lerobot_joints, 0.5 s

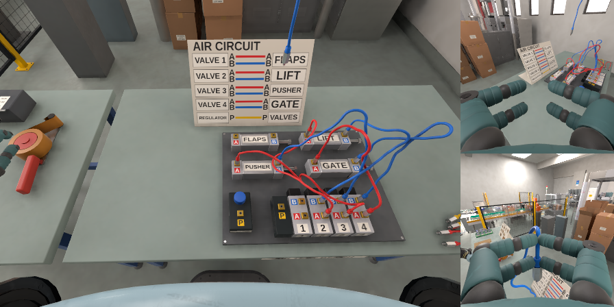R joints 104 42 -33 78 101 -70 85, 517 -172 1619, 60 80 -6, 80 -60 1, 0, tips 19 -7 109, 19 8 109, -19 10 107, -19 -10 108. L joints 2 135 -61 114 51 73 124, 374 400 1165, 67 -71 -21, -73 -68 1, 26, tips 19 21 109, 19 -21 109, -19 -21 109, -19 21 109. Torso joints 791. Base. Head 0 57. Camera 122 0 1478, 54 0 -84, 0 -100 0
{"right_j1.pos": 103.6, "right_j2.pos": 41.8, "right_j3.pos": -32.8, "right_j4.pos": 78.4, "right_j5.pos": 100.9, "right_j6.pos": -70.4, "right_j7.pos": 84.7, "right_grip.pos": 0, "right_thumb_x.pos": 18.6, "right_thumb_y.pos": -6.6, "right_thumb_z.pos": 108.7, "right_index_x.pos": 18.6, "right_index_y.pos": 8.2, "right_index_z.pos": 108.9, "right_middle_x.pos": -18.6, "right_middle_y.pos": 10.2, "right_middle_z.pos": 107.4, "right_ring_x.pos": -18.6, "right_ring_y.pos": -10.3, "right_ring_z.pos": 107.6, "left_j1.pos": 1.8, "left_j2.pos": 134.9, "left_j3.pos": -61.3, "left_j4.pos": 114.0, "left_j5.pos": 51.0, "left_j6.pos": 73.2, "left_j7.pos": 123.8, "left_grip.pos": 24, "left_thumb_x.pos": 18.6, "left_thumb_y.pos": 21.1, "left_thumb_z.pos": 109.2, "left_index_x.pos": 18.6, "left_index_y.pos": -21.5, "left_index_z.pos": 109.2, "left_middle_x.pos": -18.6, "left_middle_y.pos": -21.2, "left_middle_z.pos": 108.7, "left_ring_x.pos": -18.6, "left_ring_y.pos": 21.2, "left_ring_z.pos": 109.0, "t1.pos": 791.4, "forward.pos": 0.0, "left.pos": 0.0, "turn_left.pos": 0.0, "pan.pos": 0.0, "tilt.pos": 57.1}

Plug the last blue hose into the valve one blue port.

{"right_j1.pos": 103.5, "right_j2.pos": 41.8, "right_j3.pos": -32.8, "right_j4.pos": 78.3, "right_j5.pos": 100.9, "right_j6.pos": -70.4, "right_j7.pos": 84.6, "right_grip.pos": 0, "right_thumb_x.pos": 18.6, "right_thumb_y.pos": 2.5, "right_thumb_z.pos": 101.1, "right_index_x.pos": 18.6, "right_index_y.pos": -5.6, "right_index_z.pos": 97.9, "right_middle_x.pos": -18.6, "right_middle_y.pos": -1.6, "right_middle_z.pos": 98.7, "right_ring_x.pos": -18.6, "right_ring_y.pos": 1.9, "right_ring_z.pos": 98.6, "left_j1.pos": 1.7, "left_j2.pos": 134.8, "left_j3.pos": -61.2, "left_j4.pos": 114.0, "left_j5.pos": 51.0, "left_j6.pos": 73.1, "left_j7.pos": 123.8, "left_grip.pos": 24, "left_thumb_x.pos": 18.6, "left_thumb_y.pos": 21.7, "left_thumb_z.pos": 109.2, "left_index_x.pos": 18.6, "left_index_y.pos": -22.4, "left_index_z.pos": 108.9, "left_middle_x.pos": -18.6, "left_middle_y.pos": -21.0, "left_middle_z.pos": 108.7, "left_ring_x.pos": -18.6, "left_ring_y.pos": 21.6, "left_ring_z.pos": 109.0, "t1.pos": 791.4, "forward.pos": -6.9, "left.pos": 18.0, "turn_left.pos": 0.0, "pan.pos": -0.1, "tilt.pos": 57.0}
